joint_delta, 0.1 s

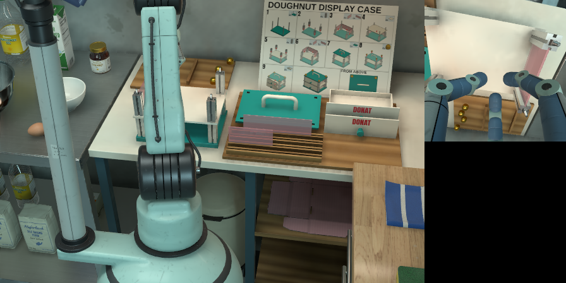R joints -15 17 93 -2 63 -53, 473 121 214, -1 -1 -100, 36 93 -1, 25, tips 0 -21 146, 18 10 146, -18 11 146. Torso joints 280. Base. Camera -945 -283 1088, 77 15 -61, 17 -99 -3

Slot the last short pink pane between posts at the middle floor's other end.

R540482525506492543499t500500500i500500500m500500500
